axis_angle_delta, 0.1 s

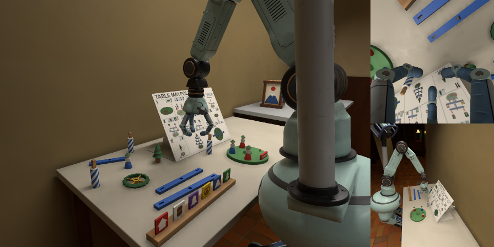R 351 -25 125, 0 -1 -100, 91 42 0, 40, tips 0 -28 133, 24 14 132, -24 14 132. Base. Camera -171 611 393, 65 -72 -26, -74 -67 2

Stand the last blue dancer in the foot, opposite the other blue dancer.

position: 2.8 4.8 0.1; rotation: 0.54 0.01 0.84 1.1; gripper: 4.0; thumb: 0.0 0.0 0.0; index: 0.1 0.1 0.0; middle: 0.0 0.0 0.0
base: 0.0 0.0 0.0
